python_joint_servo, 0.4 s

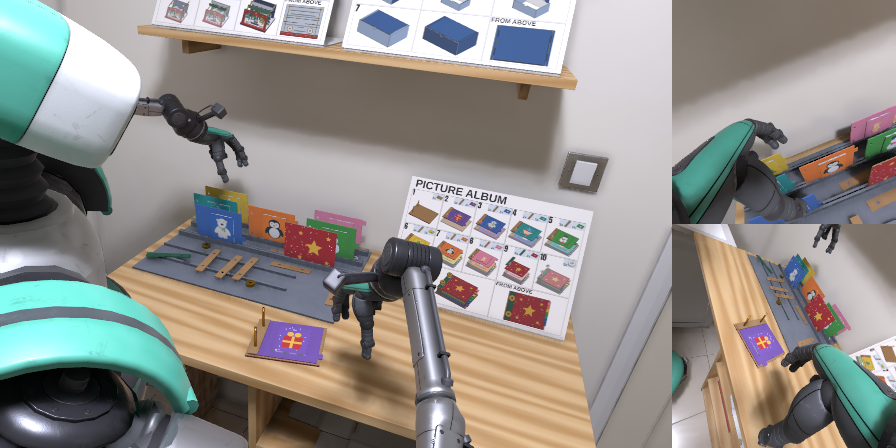R joints 66 32 -63 101 82 -72 -22, 447 15 167, -1 -2 -100, 13 99 -2, 86, tips 16 -4 124, 24 97 126, 6 97 125, -10 41 66, -21 39 60. L joints 46 109 -54 96 86 -33 50, 456 610 238, 30 -17 -94, -73 -67 -11, 78, tips 15 -2 124, 24 -95 126, 6 -95 125, -10 -40 66, -22 -39 60. Torso joints 291. Base. Camera 74 -478 679, 49 75 -45, 86 -51 8
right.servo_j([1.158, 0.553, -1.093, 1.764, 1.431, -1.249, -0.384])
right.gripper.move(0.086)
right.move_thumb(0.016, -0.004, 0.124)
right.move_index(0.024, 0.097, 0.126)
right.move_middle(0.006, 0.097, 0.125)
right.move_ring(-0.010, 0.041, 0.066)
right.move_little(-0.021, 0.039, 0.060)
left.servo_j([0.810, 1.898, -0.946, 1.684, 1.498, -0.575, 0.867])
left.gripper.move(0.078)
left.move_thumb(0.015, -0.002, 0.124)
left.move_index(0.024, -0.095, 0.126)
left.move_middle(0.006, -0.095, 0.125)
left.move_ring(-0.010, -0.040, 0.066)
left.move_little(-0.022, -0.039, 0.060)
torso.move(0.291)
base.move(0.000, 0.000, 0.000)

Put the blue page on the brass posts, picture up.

right.servo_j([1.158, 0.554, -1.093, 1.764, 1.431, -1.249, -0.384])
right.gripper.move(0.085)
right.move_middle(0.006, 0.098, 0.125)
left.servo_j([0.737, 1.820, -1.061, 1.655, 1.308, -0.404, 1.033])
left.gripper.move(0.040)
left.move_thumb(0.015, -0.023, 0.124)
left.move_index(0.024, -0.077, 0.126)
left.move_middle(0.006, -0.075, 0.125)
left.move_little(-0.021, -0.039, 0.059)
